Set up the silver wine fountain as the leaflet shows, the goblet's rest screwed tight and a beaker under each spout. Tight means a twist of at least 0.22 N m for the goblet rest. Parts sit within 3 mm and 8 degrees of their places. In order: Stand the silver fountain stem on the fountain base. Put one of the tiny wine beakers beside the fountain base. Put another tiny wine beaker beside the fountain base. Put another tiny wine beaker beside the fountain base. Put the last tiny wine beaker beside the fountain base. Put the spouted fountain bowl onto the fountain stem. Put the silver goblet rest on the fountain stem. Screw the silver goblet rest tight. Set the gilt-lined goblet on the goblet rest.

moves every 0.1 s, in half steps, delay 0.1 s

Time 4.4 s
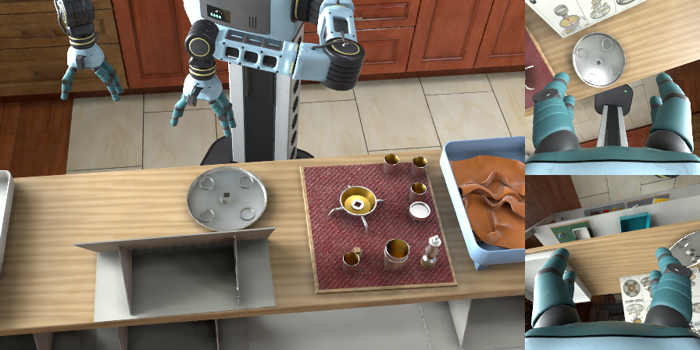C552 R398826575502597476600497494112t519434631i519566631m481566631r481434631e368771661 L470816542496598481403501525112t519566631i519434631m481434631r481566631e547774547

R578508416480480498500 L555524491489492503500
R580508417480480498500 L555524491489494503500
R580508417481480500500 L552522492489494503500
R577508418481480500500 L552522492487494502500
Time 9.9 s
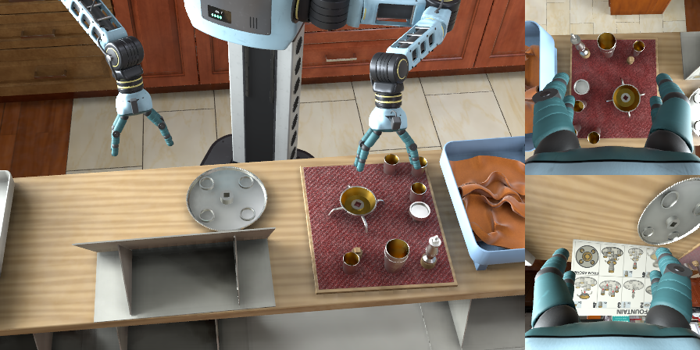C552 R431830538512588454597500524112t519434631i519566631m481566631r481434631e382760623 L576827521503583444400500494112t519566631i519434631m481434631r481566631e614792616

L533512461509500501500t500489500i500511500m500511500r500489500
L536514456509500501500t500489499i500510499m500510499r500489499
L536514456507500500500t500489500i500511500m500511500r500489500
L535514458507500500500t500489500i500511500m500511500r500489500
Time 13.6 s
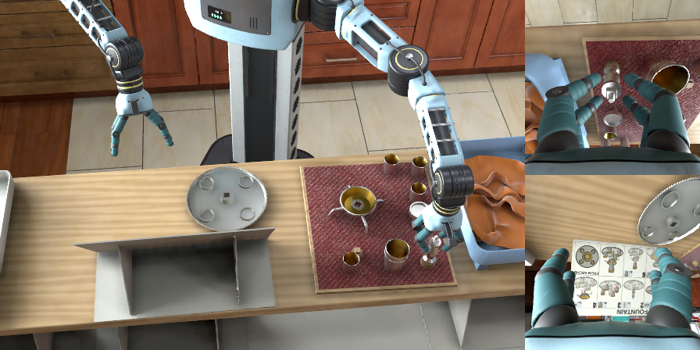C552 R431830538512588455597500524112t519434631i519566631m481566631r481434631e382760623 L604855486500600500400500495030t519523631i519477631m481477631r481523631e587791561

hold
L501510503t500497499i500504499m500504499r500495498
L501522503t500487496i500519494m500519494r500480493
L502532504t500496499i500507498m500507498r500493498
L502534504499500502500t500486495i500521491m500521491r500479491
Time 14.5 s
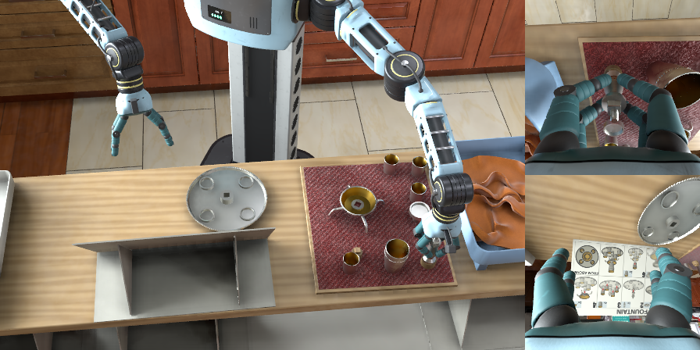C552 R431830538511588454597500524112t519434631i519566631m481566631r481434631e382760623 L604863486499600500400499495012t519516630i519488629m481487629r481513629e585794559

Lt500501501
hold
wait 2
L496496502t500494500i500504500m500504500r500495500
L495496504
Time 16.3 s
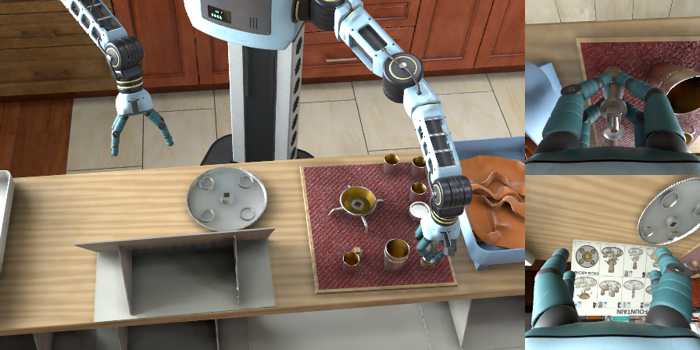C552 R431830538512588454597500524112t519434631i519566631m481566631r481434631e382760623 L604864486499600500400499495003t519511631i519492632m481493631r481507632e584795559

hold
hold
Lm500517491
hold
L497494505
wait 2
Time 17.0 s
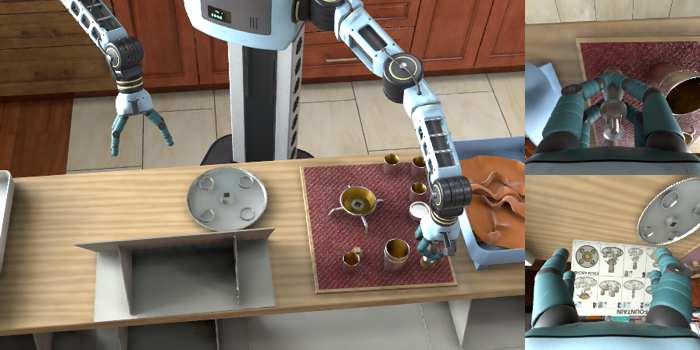C552 R431830538512588454597500524112t519434631i519566631m481566631r481434631e382760623 L604865486499600500400499495000t519506629i519494630m481495630r481506631e585795559

hold
L499490506
L500488504
L500484504
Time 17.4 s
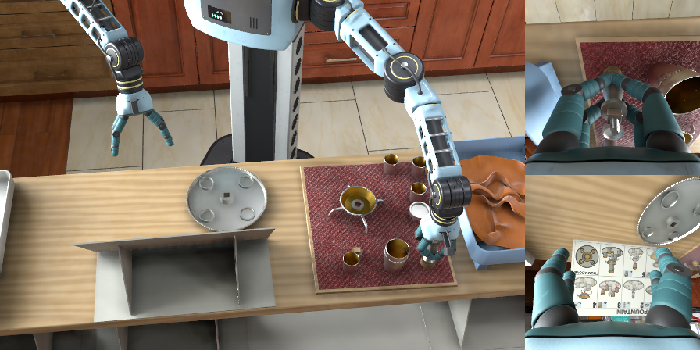C552 R431830538512588455597500524112t519434631i519566631m481566631r481434631e382760623 L604864486499600500400499495000t519506629i519494630m481495630r481506631e585795559

L498484503500500500500
L497486505
Lt499491496i500517491
hold
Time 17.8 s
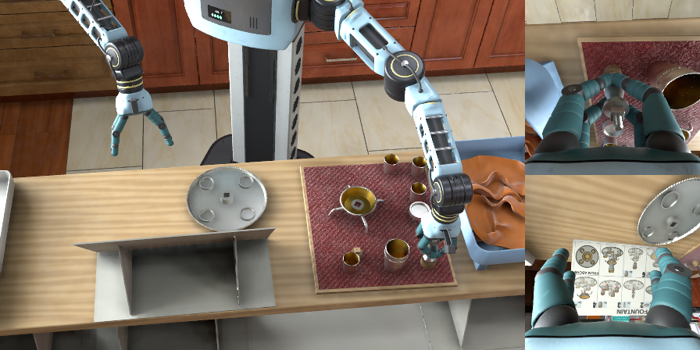C552 R431830538512588454597500524112t519434631i519566631m481566631r481434631e382760623 L604862486499600500400499495000t519506629i519495630m481495630r481505631e585794559

Lt499494498i500511495m500511495r500486493
Lt499494497i500512494m500512494r500485492
Lt499493497i500513493m500513493r500484492
Li500514493m500514493
Lt499492497r500483491
hold
Li500514492m500515492
L498500503t500492496i500515492r500482490
Li500516492m500516492
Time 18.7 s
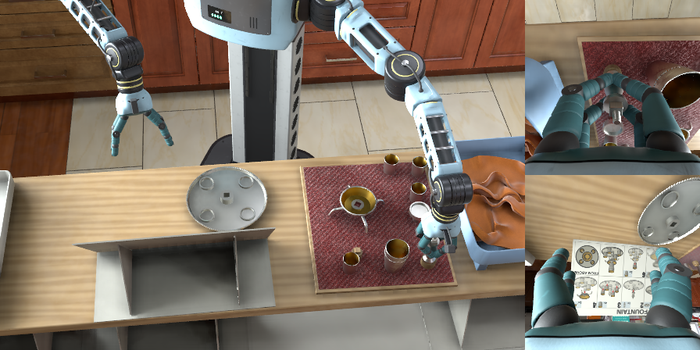C552 R431830538512588454597500524112t519434631i519566631m481566631r481434631e382760623 L604862486499600500400499495000t519506630i519494630m481494630r481505631e585794559

Lt499491496r500481490
Lt499490495i500518490m500518490r500480489
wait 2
Lt499493496i500514492m500515492r500483491
L498498503t499504499i500501497m500501497r500498496
Lt499515501i500486500m500486500r500514499
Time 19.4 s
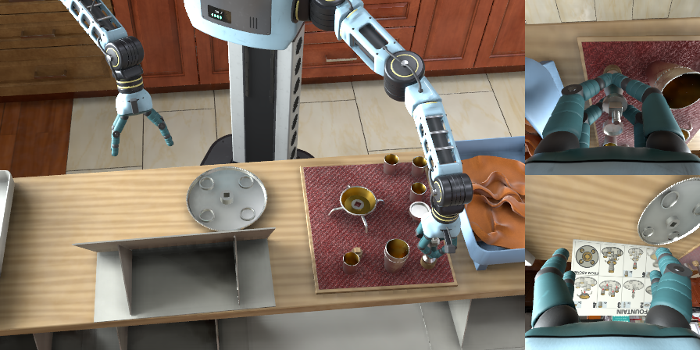C552 R431830538512588454597500524112t519434631i519566631m481566631r481434631e382760623 L604862486499600500400499495000t519505629i519494630m481494630r481505631e585794559

Lt500519502i500481501m500481501r500520500
Lt500519502i500481502r500521501
L500496504t500509501i500489501r500512501
Lt500502500
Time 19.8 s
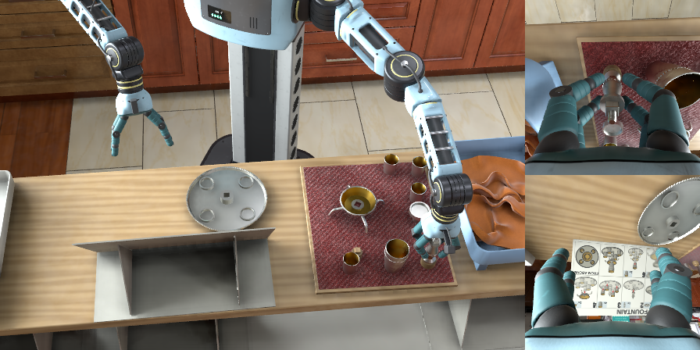C552 R431830538512588454597500524112t519434631i519566631m481566631r481434631e382760623 L604862486499600500400499495028t519523631i519479631m481479631r481521631e585794559

Li500499500r500501500
hold
L498496503r500499500
hold
L498494503
hold
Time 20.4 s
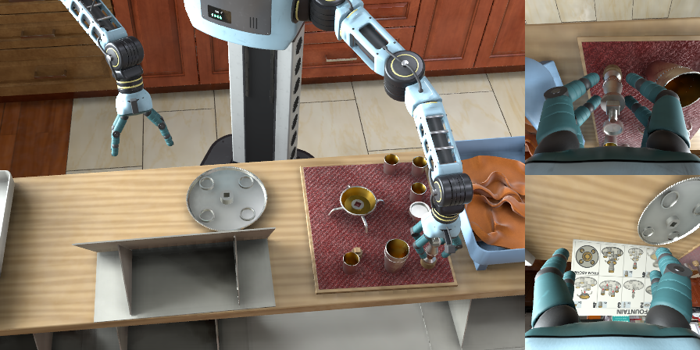C552 R431830538512588454597500524112t519434631i519566631m481566631r481434631e382760623 L604862486499600500400499495034t519525631i519475631m481475631r481525631e585794559

L500494504
hold
hold
L499494506
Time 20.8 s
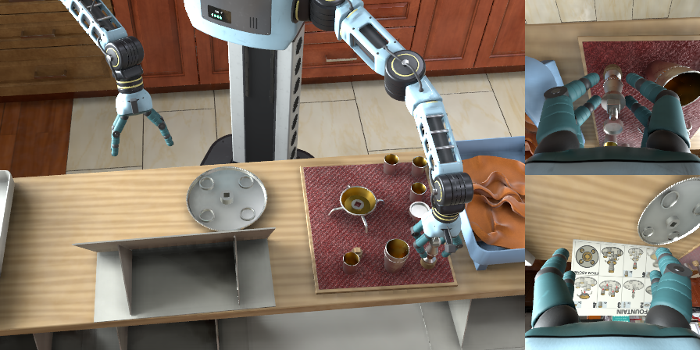C552 R431830538512588454597500524112t519434631i519566631m481566631r481434631e382760623 L604862486499600500400499495034t519525631i519475631m481475631r481525631e585793559

L498490511
L499486518
L497484521
L497484524
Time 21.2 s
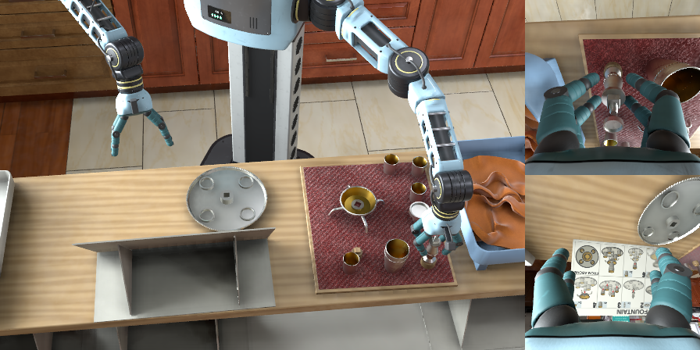C552 R431830538512588455597500524112t519434631i519566631m481566631r481434631e382760623 L604860487500600500400500495034t519525631i519475631m481475631r481525631e588793561

L498484522
L498488520
hold
L498496508
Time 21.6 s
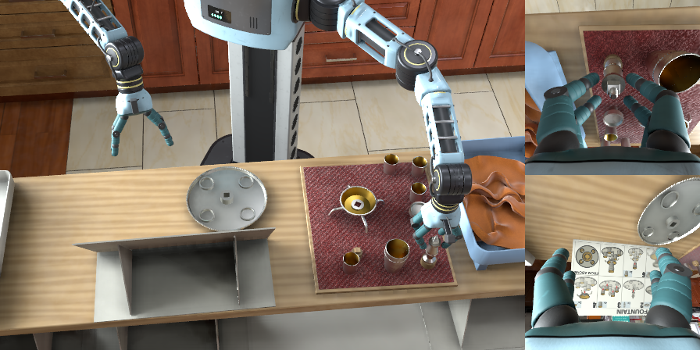C552 R431830538512588454597500524112t519434631i519566631m481566631r481434631e382760623 L604858490500600500400500495034t519525631i519475631m481475631r481525631e593791565

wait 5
L499496502
hold
hold
L501498503
hold
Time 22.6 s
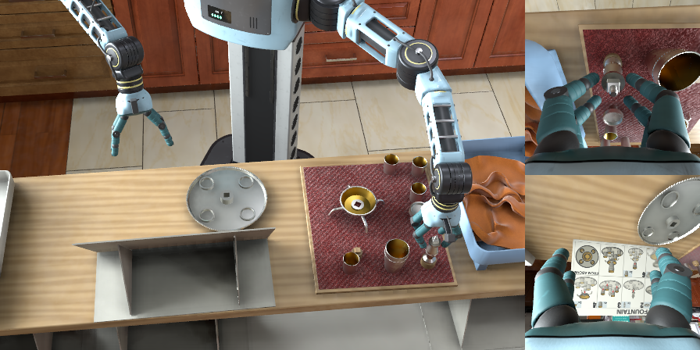C552 R431830538512588454597500524112t519434631i519566631m481566631r481434631e382760623 L604858490499600500400499495034t519525631i519475631m481475631r481525631e593791566

hold
Lt500495500i500505500m500505500r500495500
hold
Li500505500m500505500r500495500
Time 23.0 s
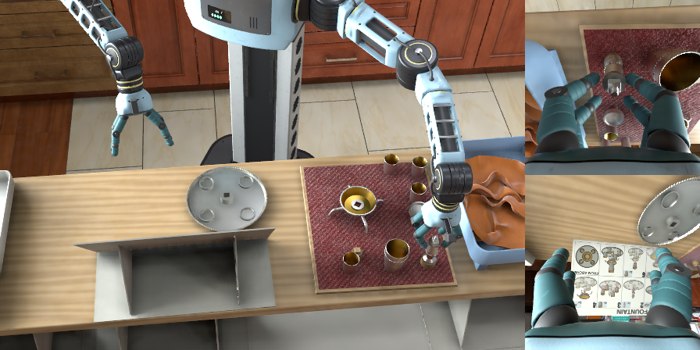C552 R431830538512588454597500524112t519434631i519566631m481566631r481434631e382760623 L604858490499600500400499495030t519523631i519477631m481477631r481523631e593791566

Lt500495500i500505500m500505500r500495500
Li500505500m500505500r500495500
Lt500495500i500505500m500505500r500495500
Lt500495500i500505500m500505500r500495500
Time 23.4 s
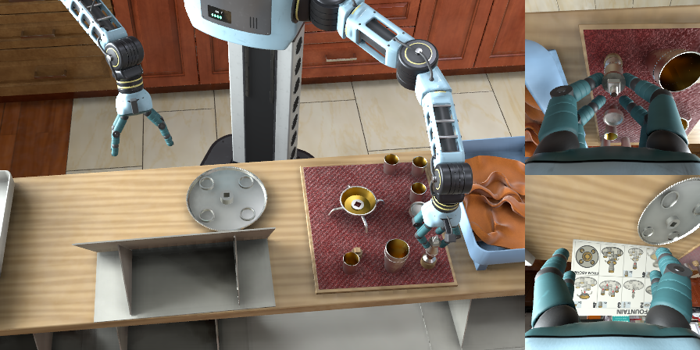C552 R431830538512588454597500524112t519434631i519566631m481566631r481434631e382760623 L604858490499600500400499495019t519518631i519483631m481483631r481517631e593791566

Lt500501500i500505500m500505500r500495500
Li500500499m500505500r500495500
Lm500505500r500495500
Li500499500m500505500r500495500
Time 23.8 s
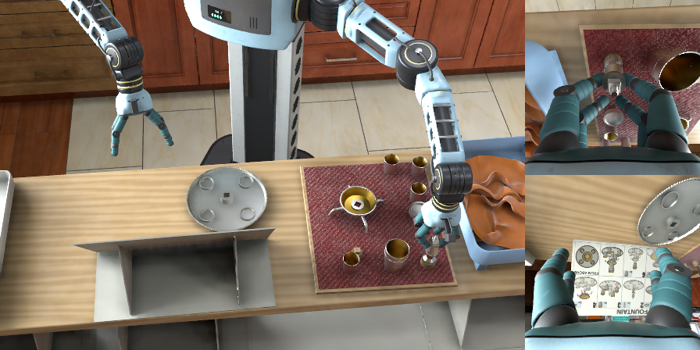C552 R431830538512588454597500524112t519434631i519566631m481566631r481434631e382760623 L604858490499600500400499495018t519518631i519485631m481488631r481512631e593791566

Lm500505500r500495500
Lm500505500r500495500
Lt500496499i500506498m500505498r500495498
Lt500487495i500518492m500517491r500483491
Lt500480491i500528485m500527483r500474483
